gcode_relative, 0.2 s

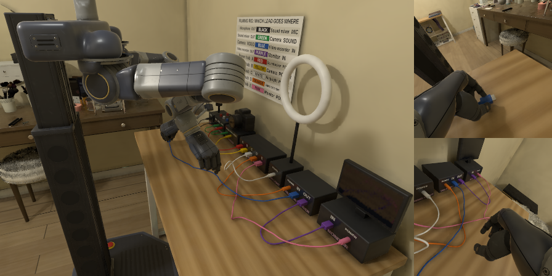R 363 -207 112, 19 7 -98, 34 -94 0, 14, tips 15 27 125, 15 67 125, 7 44 74, -10 40 66, -21 39 59. L 281 236 32, 2 39 -92, 100 -5 -1, 4, tips 15 -34 124, 15 -61 125, 6 -45 63, -10 -42 56, -22 -42 51. Base. Camera 131 -900 567, 27 87 -43, 96 -29 0

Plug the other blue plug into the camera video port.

T1 G91 G1 X0.0 Y0.0 Z0.0 A0.0 B0.0 C0.0 S14.2
T2 G91 G1 X-0.2 Y-0.6 Z2.7 A0.0 B0.1 C-1.0 S0.0
